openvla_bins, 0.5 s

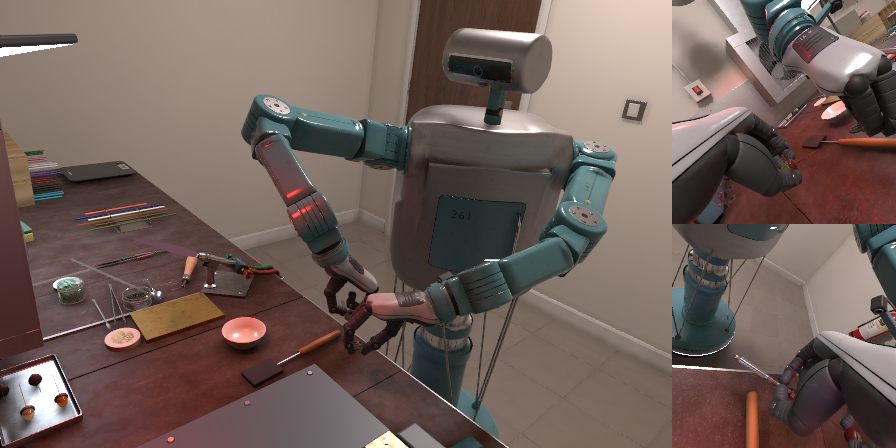R 21 177 917, -21 91 36, 98 17 14, 0, tips 18 37 107, 19 53 108, 7 44 63. L 37 197 805, -54 77 35, 83 41 37, 12, tips 15 -32 124, 21 -60 125, 4 -58 125. Camera 569, 7 -92 -39

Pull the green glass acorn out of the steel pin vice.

118 124 128 125 189 149 2 128 128 128 128 128 128 128 128 128 128 128 128 128 128 128 0 128 128 128 128 128 128 128 128 128
